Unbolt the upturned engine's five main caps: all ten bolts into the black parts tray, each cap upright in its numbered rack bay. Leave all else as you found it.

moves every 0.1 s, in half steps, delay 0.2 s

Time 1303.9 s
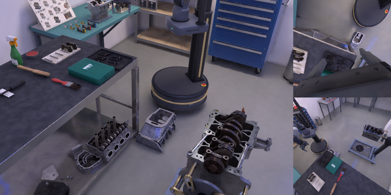C536 R460695777500600500599500515110e530630824

B457553485
B459551486
B461549487
B465544488
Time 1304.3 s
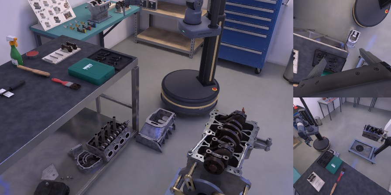C536 R481695767500600500599500510110e553630812

B468540489
B473533491
B478526493
B484519495
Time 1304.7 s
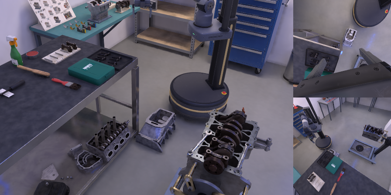C536 R497695759500600500600500507110e570630801

B491511497
B497505498
B499503499
B498505499
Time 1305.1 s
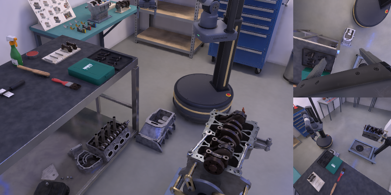C536 R502695757500600500600500506110e575630798

B495509498
B494513497
B492517497
B491521496
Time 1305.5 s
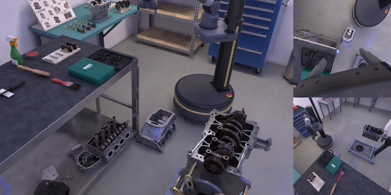C536 R504695754500600500600500505110e578630795

B489525495
B488527495
B486531494
B485534493
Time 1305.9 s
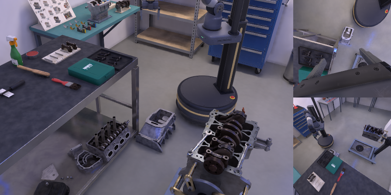C536 R510695747500600500600500504110e584630787

B483538493
B482541492
B481544491
B480547491
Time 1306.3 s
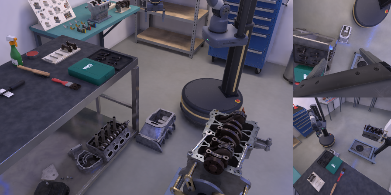C536 R519695737500600500600500502110e594630775

B478549491
B477553490
B476555489
B475556489
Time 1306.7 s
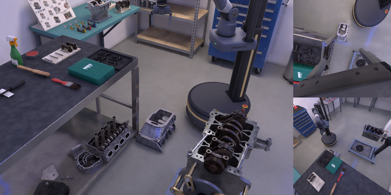C536 R530695722500600500600500499110e607630758

B474558488
B474560488
B473564487
B472564488
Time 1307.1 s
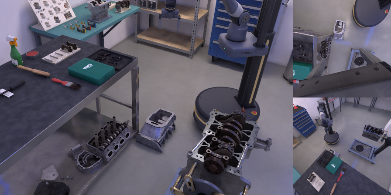C536 R543695705500600500600500495110e621630738

B471567487
B470567487
B470568487
B470568487
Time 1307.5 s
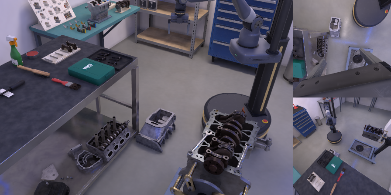C536 R557695684500600500600500491110e636630714

B470569486
B470570486
B470570486
B469571486
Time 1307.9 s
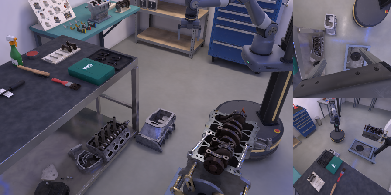C536 R571695662500600500599500487110e651630689

B470570487
B470570486
B470568487
B470567487
